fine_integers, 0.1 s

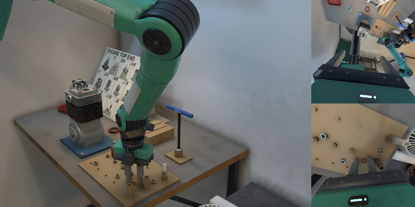R 294 -415 12, 0 0 -100, 27 -96 0, 26. L 603 -61 559, -55 -7 -83, -1 -100 9, 110. Base. Camera -347 -987 610, 74 56 -38, 60 -80 -1
29426,-41466,1201,31116,4324,-21,2568,60322,-6069,55853,29299,-554,-8801,11000,0,0,0

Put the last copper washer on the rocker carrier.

29458,-41448,1175,31115,4320,-13,1368,60342,-6067,55847,29298,-554,-8803,11000,5,8,1
